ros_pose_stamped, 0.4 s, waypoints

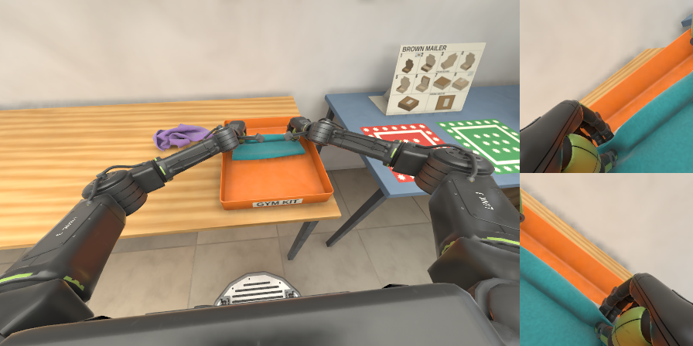R 668 -192 36, 35 10 -93, 93 11 36, 7, tips 17 38 123, 21 60 126, 4 60 125, -13 55 122, -27 56 109. L 668 14 33, 35 -10 -93, -93 11 -36, 9, tips 16 -39 122, 21 -62 125, 4 -63 124, -12 -59 122, -28 -60 109. Base. Head -5 52. Camera 97 -8 527, 61 -5 -79, -9 -100 0
right_pose: {position: {x: 0.6676, y: -0.1919, z: 0.0357}, orientation: {x: 0.647, y: 0.739, z: 0.157, w: 0.100}}
right_gripper: {position: 0.0066}
right_thumb: {thumb_x: 0.0168, thumb_y: 0.0383, thumb_z: 0.1231}
right_index: {index_x: 0.0209, index_y: 0.0603, index_z: 0.1257}
right_middle: {middle_x: 0.0037, middle_y: 0.0595, middle_z: 0.1246}
right_ring: {ring_x: -0.0125, ring_y: 0.0549, ring_z: 0.1220}
right_little: {little_x: -0.0272, little_y: 0.0565, little_z: 0.1088}
left_pose: {position: {x: 0.6679, y: 0.0142, z: 0.0333}, orientation: {x: -0.650, y: 0.738, z: -0.155, w: 0.101}}
left_gripper: {position: 0.0086}
left_thumb: {thumb_x: 0.0164, thumb_y: -0.0387, thumb_z: 0.1223}
left_index: {index_x: 0.0214, index_y: -0.0620, index_z: 0.1247}
left_middle: {middle_x: 0.0040, middle_y: -0.0625, middle_z: 0.1244}
left_ring: {ring_x: -0.0124, ring_y: -0.0587, ring_z: 0.1220}
left_little: {little_x: -0.0279, little_y: -0.0600, little_z: 0.1093}
base: {forward: 0.0000, left: 0.0000, turn_left: 0.000}
head: {pan: -0.089, tilt: 0.906}

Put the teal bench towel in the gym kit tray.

right_pose: {position: {x: 0.6711, y: -0.1914, z: 0.0294}, orientation: {x: 0.656, y: 0.744, z: 0.113, w: 0.057}}
right_gripper: {position: 0.0216}
right_thumb: {thumb_x: 0.0146, thumb_y: 0.0275, thumb_z: 0.1247}
right_index: {index_x: 0.0209, index_y: 0.0653, index_z: 0.1257}
right_middle: {middle_x: 0.0037, middle_y: 0.0655, middle_z: 0.1257}
right_ring: {ring_x: -0.0126, ring_y: 0.0661, ring_z: 0.1209}
right_little: {little_x: -0.0272, little_y: 0.0669, little_z: 0.1088}
left_pose: {position: {x: 0.6720, y: 0.0142, z: 0.0279}, orientation: {x: -0.656, y: 0.744, z: -0.108, w: 0.062}}
left_gripper: {position: 0.0095}
left_thumb: {thumb_x: 0.0154, thumb_y: -0.0330, thumb_z: 0.1238}
left_index: {index_x: 0.0209, index_y: -0.0623, index_z: 0.1251}
left_middle: {middle_x: 0.0040, middle_y: -0.0634, middle_z: 0.1253}
left_ring: {ring_x: -0.0124, ring_y: -0.0636, ring_z: 0.1218}
left_little: {little_x: -0.0279, little_y: -0.0660, little_z: 0.1093}
